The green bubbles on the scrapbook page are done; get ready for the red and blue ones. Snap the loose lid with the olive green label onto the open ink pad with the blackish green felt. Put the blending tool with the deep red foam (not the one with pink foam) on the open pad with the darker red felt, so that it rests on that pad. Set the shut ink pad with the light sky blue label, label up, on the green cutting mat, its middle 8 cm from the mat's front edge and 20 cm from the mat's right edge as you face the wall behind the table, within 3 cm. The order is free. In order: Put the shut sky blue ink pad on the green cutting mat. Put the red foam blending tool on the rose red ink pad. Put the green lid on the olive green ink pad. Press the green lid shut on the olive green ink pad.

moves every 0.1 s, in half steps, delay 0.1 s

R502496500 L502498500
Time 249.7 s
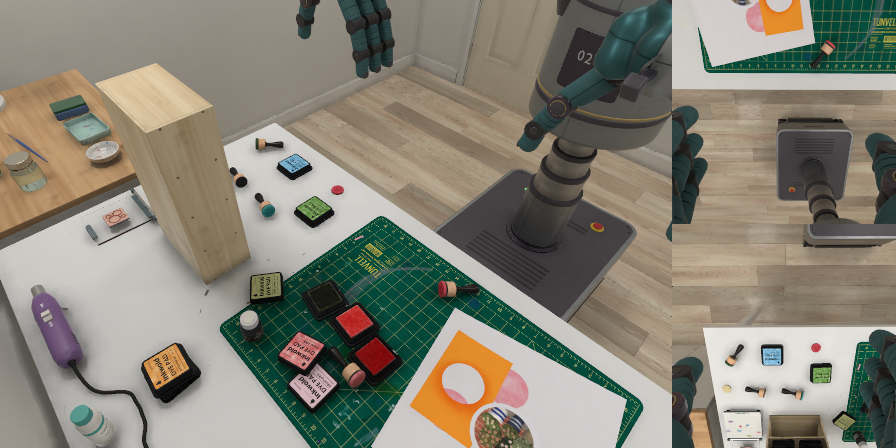C546 R495599487501600499565499424201t500381732i537616735m500616735r463616735e553442554 L593596368498600497434501575202t500620732i537383734m500383734r463383734e662432413

R502500500 L504500501
R504506501e495516495 L504508501e494516497
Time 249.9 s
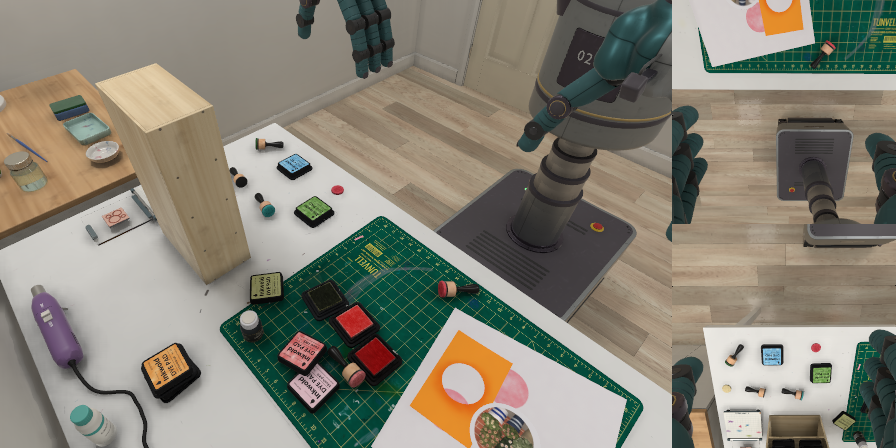C546 R495599487501600499565499424201t500381732i537616735m500616735r463616735e553442554 L593596368499600497434501575202t500620732i537383734m500383734r463383734e662432413

R504518501e495528495 L504518501e494528497
R504530501e497542495 L504532501e494542497
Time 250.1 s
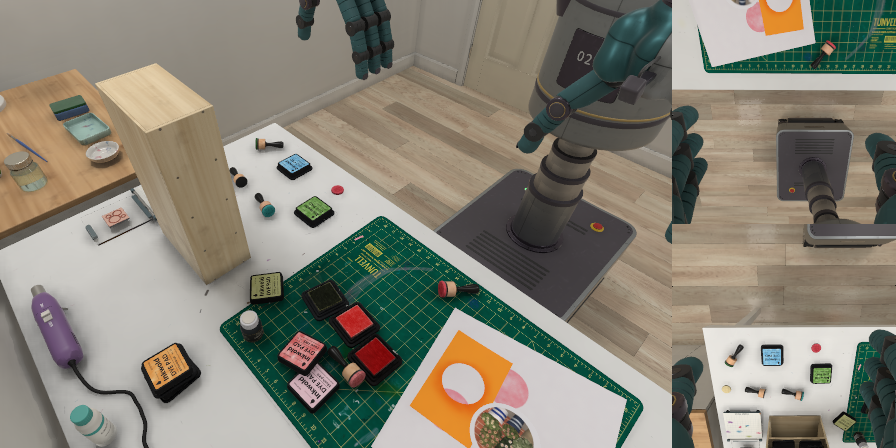C546 R495601487502600499565499424201t500381732i537616735m500616735r463616735e553443554 L593598368499600497434501575202t500620732i537383734m500383734r463383734e662433413

R502540500e495550495 L502540500e495550495
R502548500e493556495 L502550500e493556495
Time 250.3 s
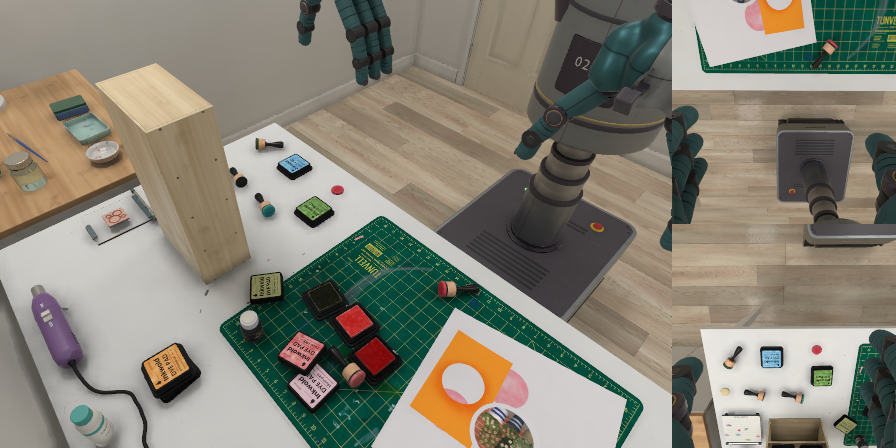C546 R495604487502600499565499424201t500381732i537616735m500616735r463616735e553446554 L593601368499600497434501575202t500620732i537383734m500383734r463383734e662436413

R502554500e491558495 L502554500e489558494
R504552501e491556493 L502552500e491556495
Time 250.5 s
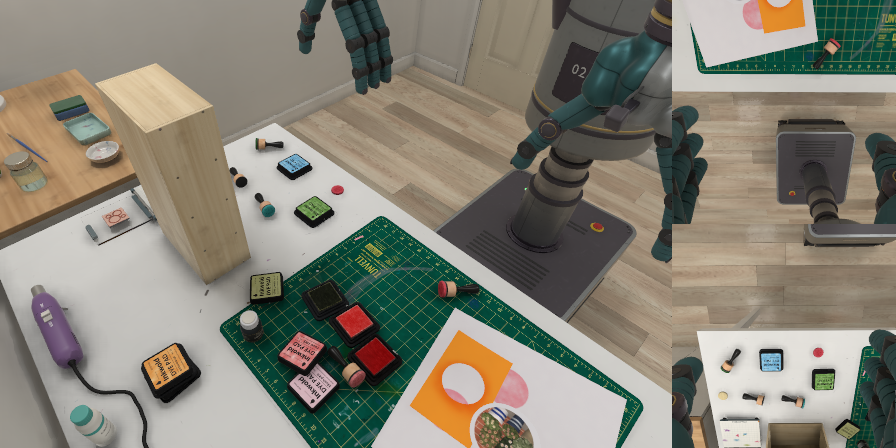C546 R495610487502600499565499424201t500381732i537616735m500616735r463616735e552451554 L593607368499600497434501575202t500620732i537383734m500383734r463383734e661441413

R504546501e493552495 L502546500e493552495
R504538499e495548495 L504538501e496548497
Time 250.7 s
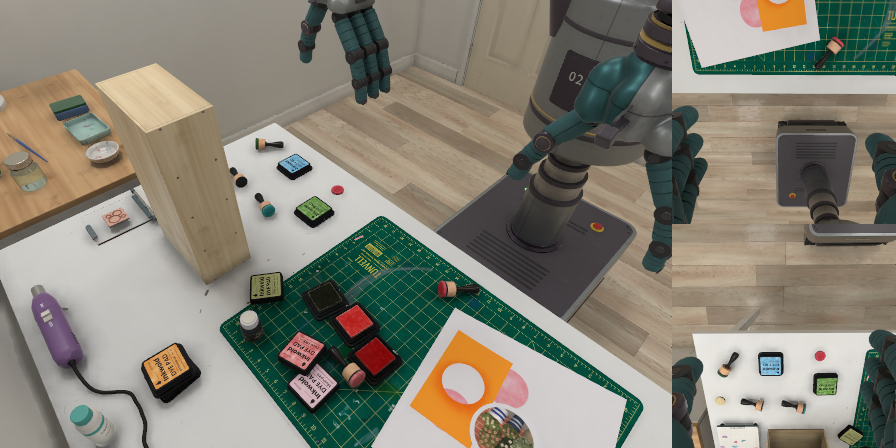C546 R495616487502600499565498424201t500381732i537616735m500616735r463616735e552456554 L593613368499600497434501575202t500620732i537383734m500383734r463383734e661446412

R504538501e495550495 L504540501e496548497
R502538500e497550495 L504538501e496550497
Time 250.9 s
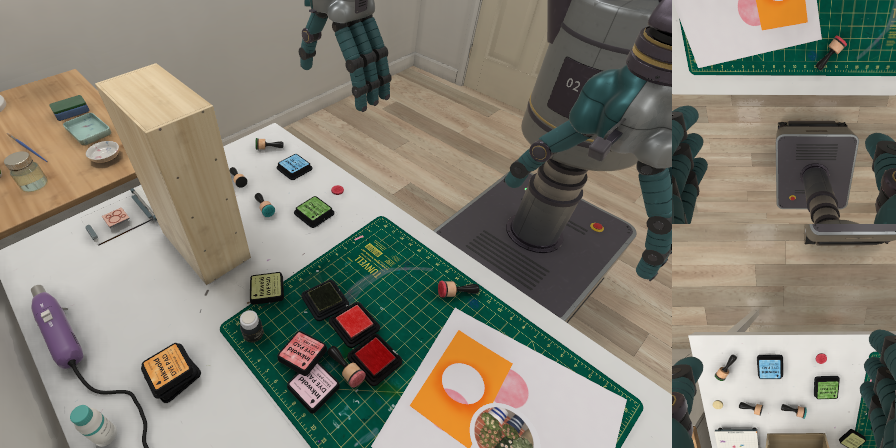C546 R495620486502600499565499424201t500381732i537616735m500616735r463616735e552461554 L593617368499600497434501575202t500620732i537383734m500383734r463383734e661451412

R502542500e494552497 L502542500e494552497
R502542498e495552495 L502542500e494552497
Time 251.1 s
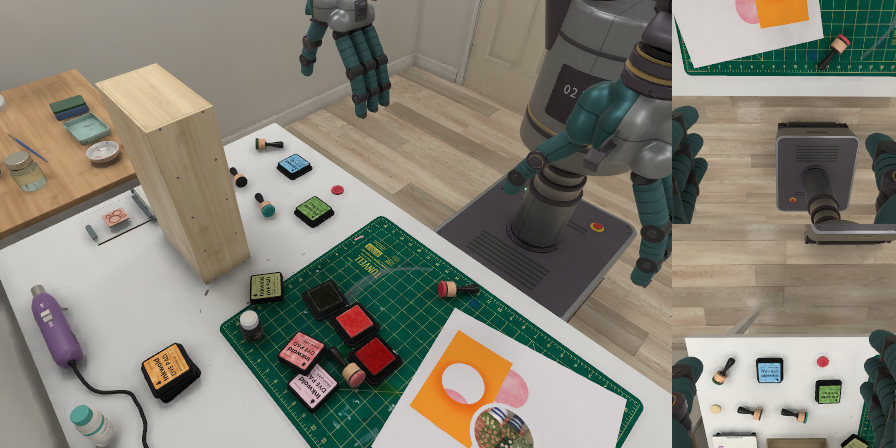C546 R495624487501600499565499424201t500381732i537616735m500616735r463616735e552465554 L593621368499600497434501575202t500620732i537383734m500383734r463383734e661455412

R504544501e495552495 L502546500e493552495
R502540500e497550495 L502542500e495550495
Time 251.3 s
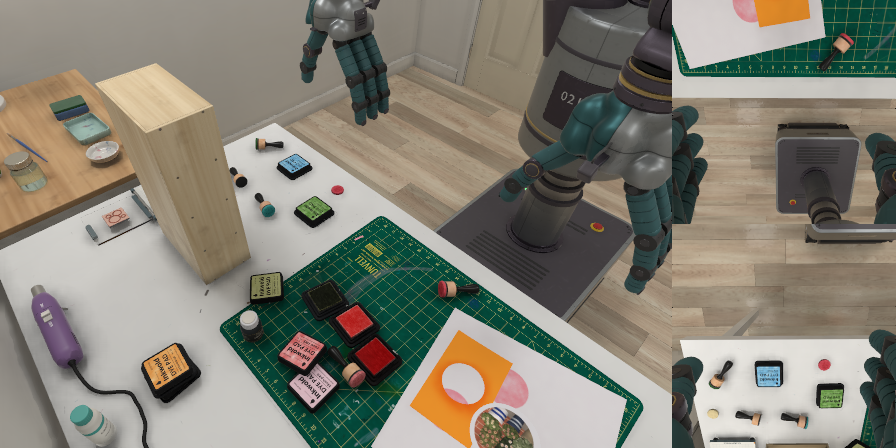C546 R495629486502600499565499424201t500381732i537616735m500616735r463616735e552470554 L593626368499600497434501575202t500620732i537383734m500383734r463383734e661460412

R502538500e494550497 L502540500e496550497
R502538500e496550497 L502538500e496550497
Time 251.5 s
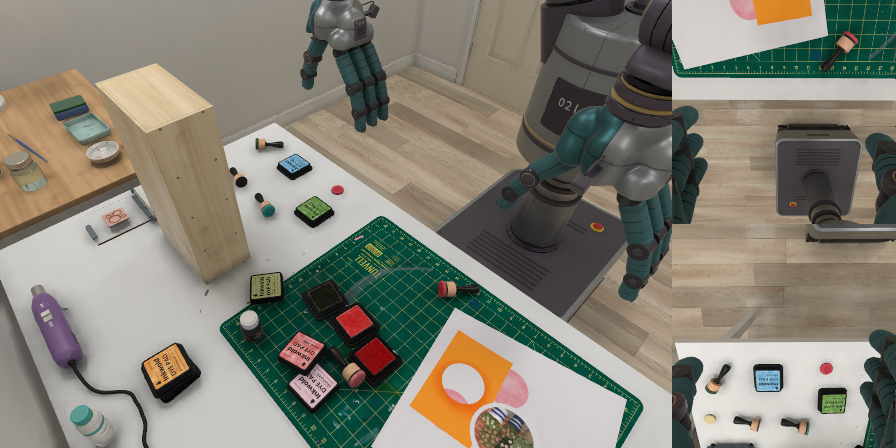C546 R495633487502600499565499424201t500381732i537616735m500616735r463616735e552474553 L593630368499600497434501575202t500620732i537383734m500383734r463383734e661464412

R504542501e494552497 L504542501e494552497
R502544500e495552495 L502544498e494552497
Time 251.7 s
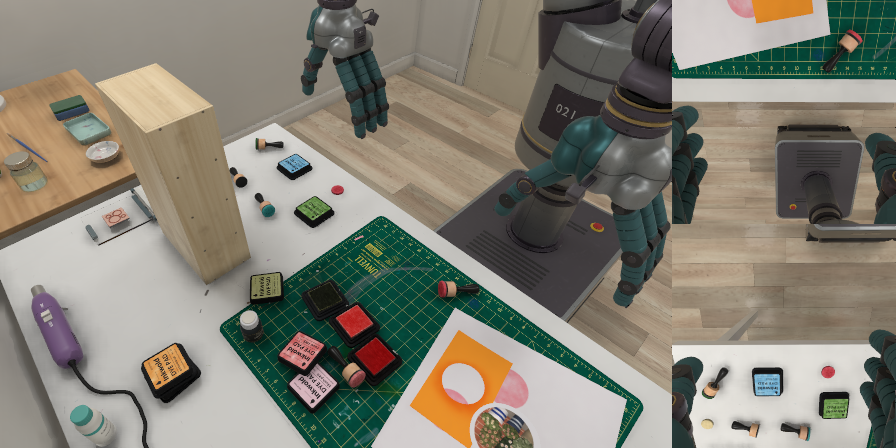C546 R495638487502600499565499424201t500381732i537616735m500616735r463616735e552479554 L593635368499600497434501575202t500620732i537383734m500383734r463383734e661469412

R502544500e495552495 L502544500e495552495
R502540500e495550495 L502542500e494550497
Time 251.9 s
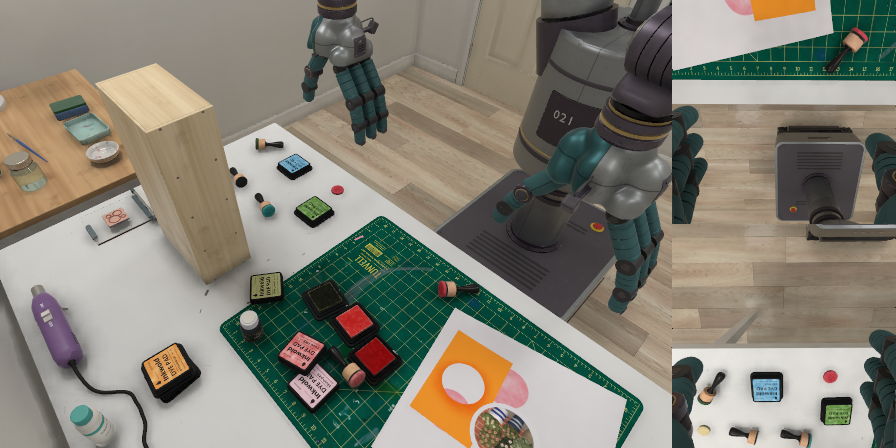C546 R495642487502600499565499424201t500381732i537616735m500616735r463616735e552483554 L593639368499600497434501575202t500620732i537383734m500383734r463383734e661473412

R504538501e496548497 L504538501e496548497
R502534500e498548498 L504534501e498546498
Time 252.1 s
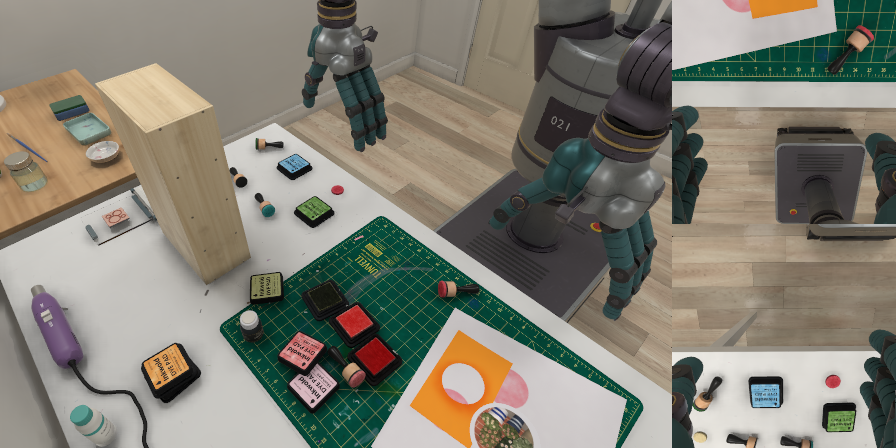C546 R495647487502600499565499424201t500381732i537616735m500616735r463616735e552488553 L593644368499600497434501575202t500620732i537383734m500383734r463383734e661478412

R502528500e500544500 L502528500e502544500
R502514500e498532498 L502518500e498532500
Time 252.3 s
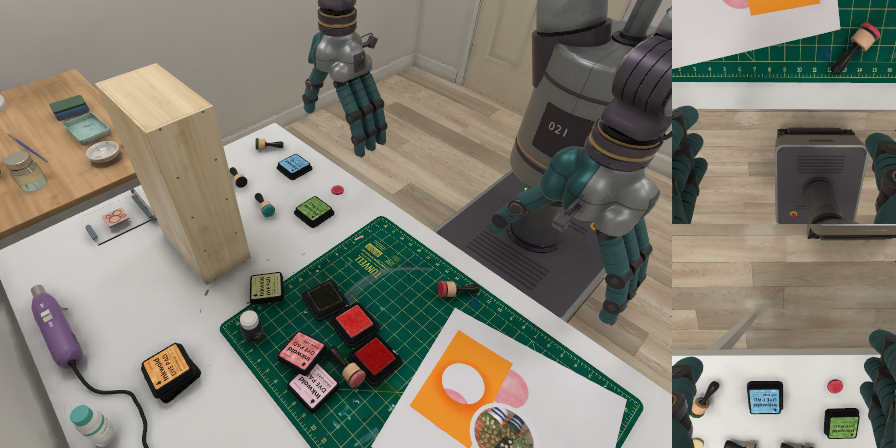C546 R495651487502600499565499424201t500381732i537616735m500616735r463616735e552492554 L593647368499600497434501575202t500620732i537383734m500383734r463383734e661482412

hold
R502496498
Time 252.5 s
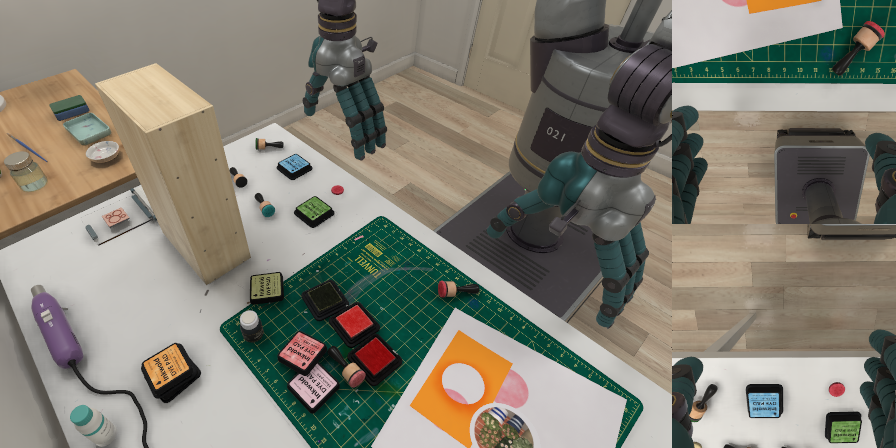C546 R496652487502600499565499424201t500381732i537616735m500616735r463616735e553495554 L593649368499600497434501575202t500620732i537383734m500383734r463383734e662485413

hold
R502500500
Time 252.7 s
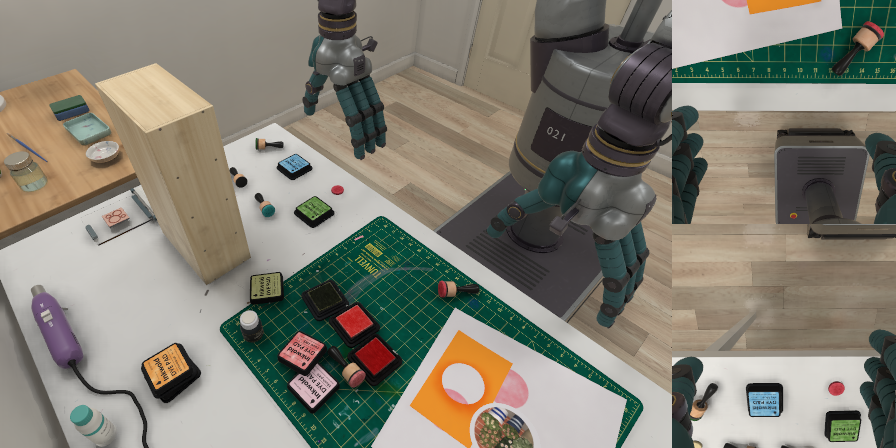C546 R496652487501600499565499424201t500381732i537616735m500616735r463616735e553495554 L593649368499600497434501575202t500620732i537383734m500383734r463383734e662485413

hold
Lt500499500i500501500m500501500r500501500
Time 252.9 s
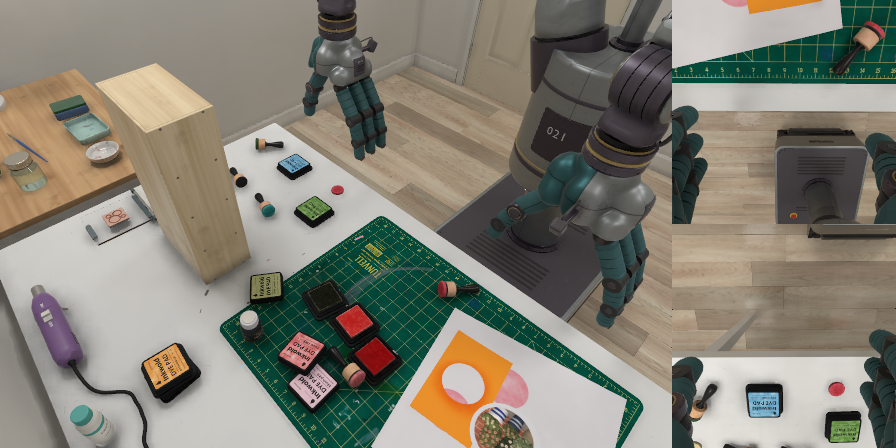C546 R495652487502600499565499424201t500381732i537616735m500616735r463616735e553495554 L593649368499600497434501575202t500620732i537383734m500383734r463383734e662485413

R493498495t500506500i500494500m500494500r500494500 L492498501500504500500t500494500i500506500m500506500r500506500
R478502488t500511500i500489500m500489500r500489500 L474500500500512500500t500488500i500512500m500512500r500512500
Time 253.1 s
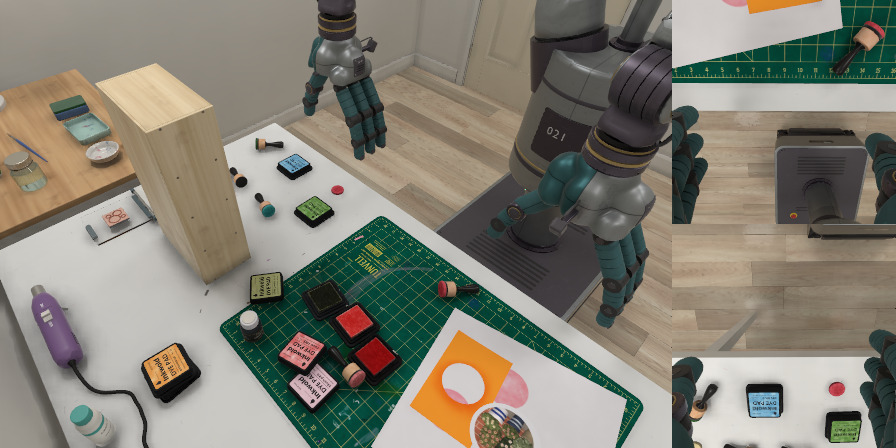C546 R495652487502600499565499424201t500381732i537616735m500616735r463616735e553495554 L593649368499600497434501575202t500619732i537384735m500384735r463384735e662485413

R457508479t500511500i500489500m500489500r500489500 L449504500500522500500t500489500i500512500m500512500r500512500
R438512472t500509499i500489499m500489499r500489499 L427506501500528500500t500491500i500511500m500511500r500511500
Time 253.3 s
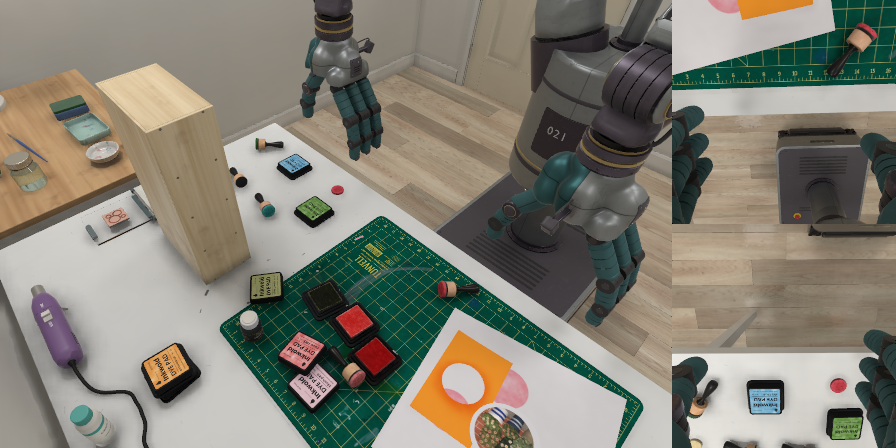C546 R492653485501600499565499424190t500389733i537607735m500607735r463608735e552497553 L590649368498600497438501579190t500611732i537393735m500393735r463393735e660486412

R424514466t500507499i500489499m500489499r500489499 L413508503500534500500t500493500i500511500m500511500r500511500
R417514463t500506500i500489500m500489500r500489500 L408508504500538502500t500494500i500511500m500511500r500511500
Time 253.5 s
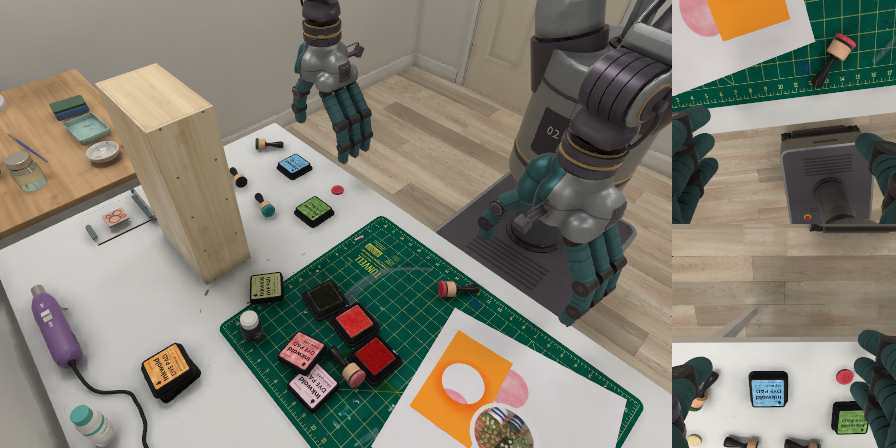C546 R486654482502600500565498424178t500394732i537601735m500601735r463601735e548501551 L581650368499600498447501585178t500606732i537399735m500399735r463399735e656489411

R421514463t500507500i500488500m500488500r500488500 L410508504500538502500t500494500i500511500m500511500r500511500
R428514467t500508500i500487500m500487500r500487500 L412508505500538502500t500493500i500511500m500511500r500511500
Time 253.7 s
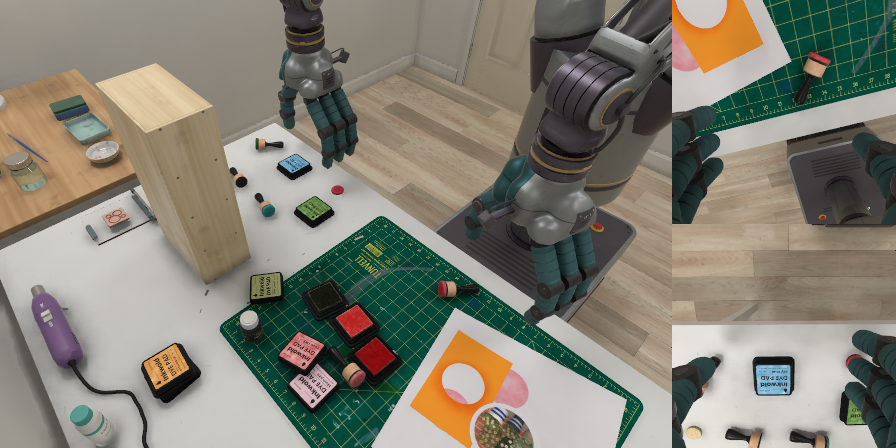C546 R477656478503600500565498424168t500398732i537594734m500594734r463594734e544507547 L572651369499600498460501592168t500602733i537407735m500407735r463407735e651494410

R443512475t500508500i500488500m500488500r500488500 L413508503499536504500t500492500i500511500m500511500r500511500
R460508482499500506500t500509499i500488500m500488500r500488500 L417508499499534504500t500491499i500511500m500511500r500511500
